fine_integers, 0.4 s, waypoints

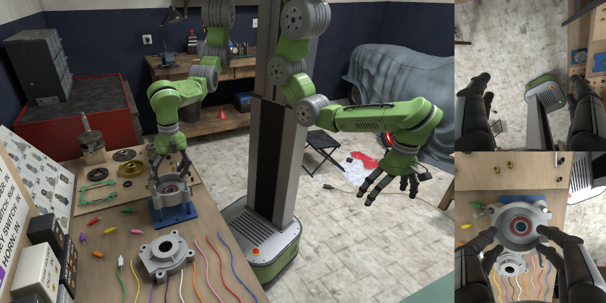R 522 68 149, 0 0 -100, -94 34 0, 63, tips 18 -61 146, 18 18 147, -18 17 147, -18 -57 147. L 114 573 127, 0 0 -100, 85 -53 0, 126, tips 18 74 147, 18 -74 147, -18 -74 147, -18 74 147. Base. Camera 864 681 645, -58 -62 -52, -73 69 -1
52201,6753,14929,-18062,25691,-26,6317,1811,-6133,14597,1842,1784,14665,-1842,1719,14706,-1842,-5719,14662,11396,57287,12697,-27422,-15302,-59,12610,1842,7400,14658,1842,-7408,14654,-1842,-7408,14653,-1842,7407,14654,0,0,0

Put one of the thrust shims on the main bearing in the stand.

52172,6432,16023,-18077,25710,-28,5904,1810,-4367,14679,1842,2984,14665,-1842,3019,14706,-1842,-4921,14661,11430,57299,12681,-27425,-15300,-57,12610,1842,7402,14657,1842,-7410,14652,-1842,-7410,14652,-1842,7410,14652,1,4,1
